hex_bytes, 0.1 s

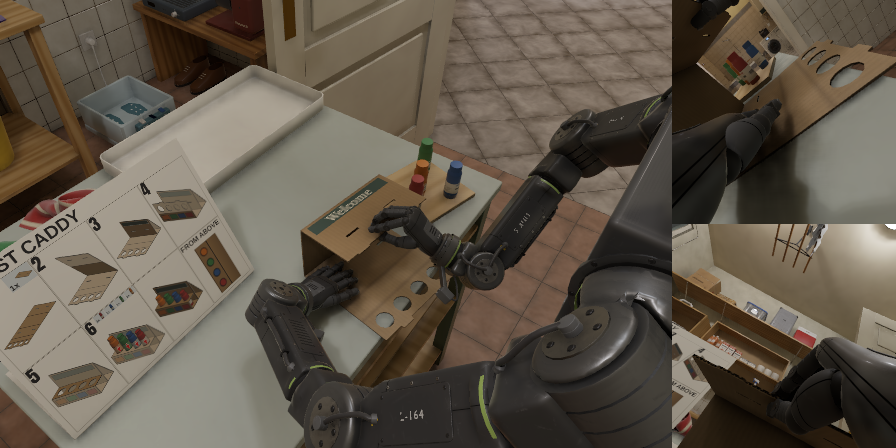R 78 693 657, -90 31 32, -25 -94 22, 0, tips 13 31 104, 17 40 105, 5 42 103, -10 42 103, -23 41 93. L -3 859 594, 16 98 15, -57 21 -79, 21, tips 46 -87 62, 23 -115 87, 3 -127 89, -17 -127 75, -34 -103 72. Base. Camera 838, 1 72 69, 100 -1 0

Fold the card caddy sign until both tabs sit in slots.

800800800800800800FFF8008008008008008008008008008008008008008008008048777CF8117ED7F6C0A8008008008008008008067DC7D9800800800800800800800800800
